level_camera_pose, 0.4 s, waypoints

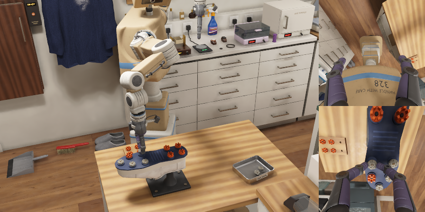R -112 883 1196, 0 100 1, 29 0 -96, 19, tips 0 -17 146, 0 18 146. L 186 611 1838, 0 100 0, -14 0 -99, 126, tips 0 75 146, 0 -74 147. Base. Camera 1880, -2 50 87, 100 4 0
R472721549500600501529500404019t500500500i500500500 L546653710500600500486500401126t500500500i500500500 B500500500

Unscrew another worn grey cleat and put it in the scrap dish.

R472720549500600501529500404005t500505498i500493498 L546653709
